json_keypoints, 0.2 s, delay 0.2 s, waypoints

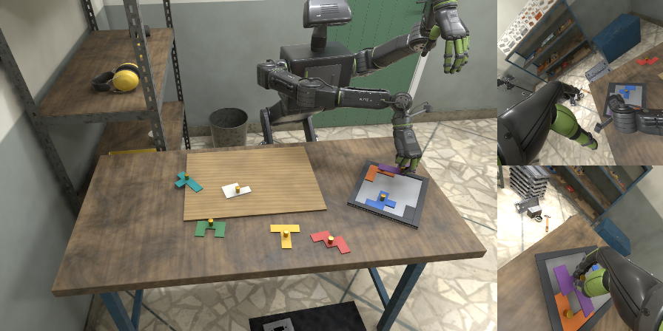R 609 107 923, -3 -1 -100, 100 2 -3, 3, tips 15 38 124, 23 51 123, 7 60 125, -10 43 56, -22 42 51. L 533 153 1264, 0 -1 -100, -100 0 0, 96, tips 15 12 123, 21 -106 124, 4 -106 125, -13 -107 122, -28 -104 102. Base. Camera 1363 -599 1687, -75 17 -64, 22 98 -1
{"right": {"points": [612.8, 108.6, 1042.7, 597.6, 107.3, 923.2, 620.2, 107.7, 922.4], "thumb": [14.7, 38.1, 123.6], "index": [22.5, 51.4, 122.6], "middle": [7.3, 60.1, 125.5], "ring": [-10.1, 43.0, 55.8], "little": [-22.0, 42.0, 50.5]}, "left": {"points": [533.2, 154.3, 1383.8, 474.7, 153.1, 1264.0, 590.7, 153.1, 1263.6], "thumb": [15.1, 12.0, 123.1], "index": [21.1, -105.6, 124.2], "middle": [4.0, -106.2, 125.3], "ring": [-12.5, -106.9, 121.5], "little": [-28.1, -104.4, 102.2]}, "base": [0.0, 0.0, 0.000]}

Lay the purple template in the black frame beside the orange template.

{"right": {"points": [614.9, 108.3, 1034.9, 601.6, 107.0, 915.3, 621.6, 107.2, 914.7], "thumb": [13.5, 49.2, 119.6], "middle": [6.1, 48.7, 120.2], "ring": [-10.2, 43.2, 55.8], "little": [-21.4, 41.6, 50.8]}, "left": {"points": [533.0, 151.4, 1384.0, 474.9, 151.4, 1264.0, 590.9, 151.5, 1263.9]}, "base": [0.0, -0.2, 0.001]}
